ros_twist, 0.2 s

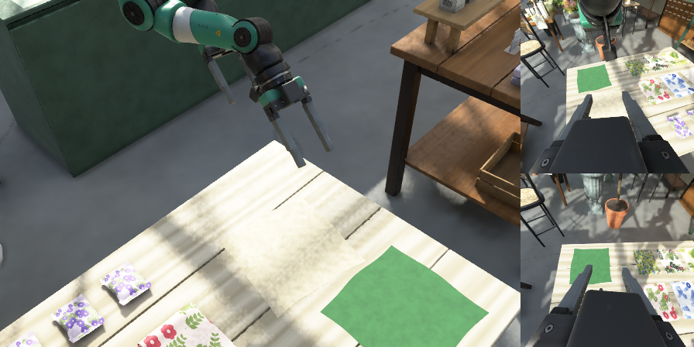R 580 -226 395, 69 -25 -68, -35 -94 -1, 56. L 359 -135 394, 75 -35 -57, -41 -91 2, 56. Base. Camera 939 -865 1069, -43 57 -70, 83 56 -6

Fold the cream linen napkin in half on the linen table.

right_twist: {linear: {x: 0.000, y: 0.000, z: -0.083}, angular: {x: 0.00, y: 0.00, z: 0.00}}
right_gripper: {position: 0.056}
left_twist: {linear: {x: 0.000, y: 0.000, z: -0.078}, angular: {x: 0.00, y: 0.00, z: 0.00}}
left_gripper: {position: 0.056}
cmd_vel: {linear: {x: 0.000, y: 0.000}, angular: {z: 0.00}}
